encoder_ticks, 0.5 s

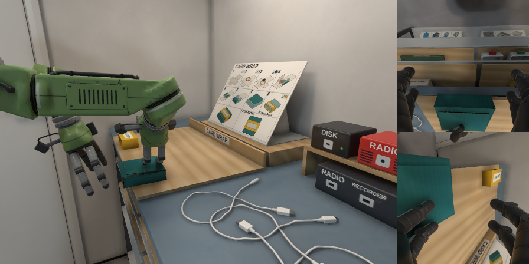R joints 3 -8 47 46 86 -106 -61, 498 -19 96, 2 79 -61, 3 61 79, 80, tips 19 -49 147, 18 48 146, -18 48 146, -18 -48 146. L joints -49 -45 76 53 12 -85 -16, 354 -37 38, 30 -4 -95, 5 100 -2, 126, tips 18 77 145, 18 -77 145, -18 -77 145, -18 77 145. Torso joints 843. Base. Camera 365 -675 308, 39 88 -27, 91 -41 -3
2078,1954,2587,2568,3023,843,1358,80,19,-49,147,18,48,146,-18,48,146,-18,-48,146,1493,1535,2918,2649,2186,1086,1860,126,18,77,145,18,-77,145,-18,-77,145,-18,77,145,843,0,0,2048

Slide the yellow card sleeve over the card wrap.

2079,1954,2586,2568,3025,843,1356,82,19,-50,146,18,48,146,-18,47,146,-18,-48,146,1487,1548,2917,2636,2186,1066,1880,126,18,78,144,18,-78,144,-18,-78,144,-18,78,144,842,0,0,2048
